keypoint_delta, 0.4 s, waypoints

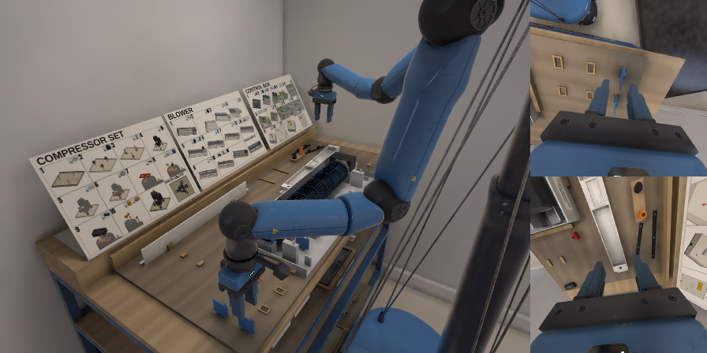R 257 463 1459, 0 100 -1, -79 0 62, 51. L -56 578 506, 0 100 1, -56 1 -83, 34. Base. Camera 666, -1 46 89, 100 2 0

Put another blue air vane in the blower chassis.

R500500500500500500500500500 L499544497499500498499501498 B500500500
